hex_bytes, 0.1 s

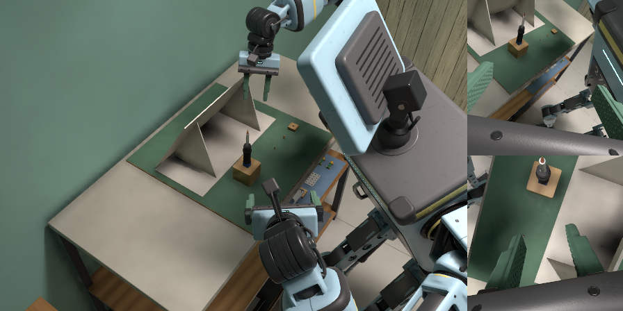R 58 846 1019, -8 96 -28, -100 -6 7, 45. L 92 720 550, 6 48 88, 99 -10 -1, 110. Base. Camera 1103, 0 73 68, 100 0 0

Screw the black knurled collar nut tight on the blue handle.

7B47FA7EE7FE8218A9968800800800800800800000800800800
